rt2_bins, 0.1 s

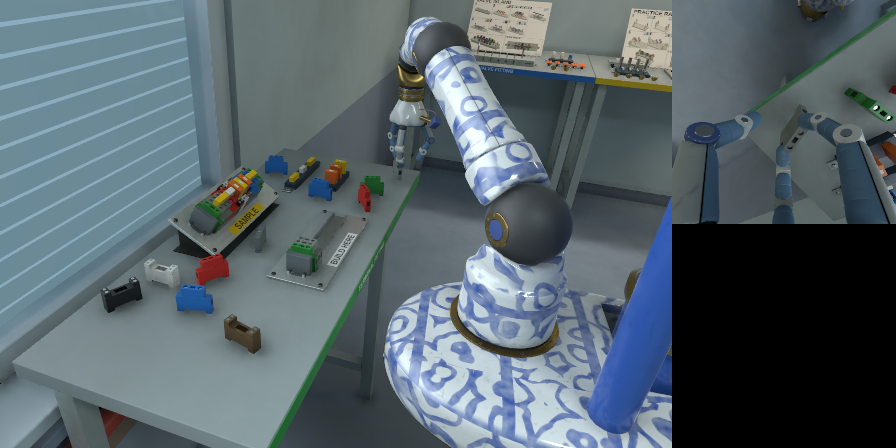R 280 -564 68, -1 -1 -100, 95 32 -2, 46, tips 0 -37 146, 24 12 148, -26 13 149. Base. Camera 185 649 551, 19 -85 -49, -97 -23 4

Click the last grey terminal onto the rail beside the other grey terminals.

0 132 142 139 128 128 139 198 128 128 128 128 128 128 128 128 128 128 128 128
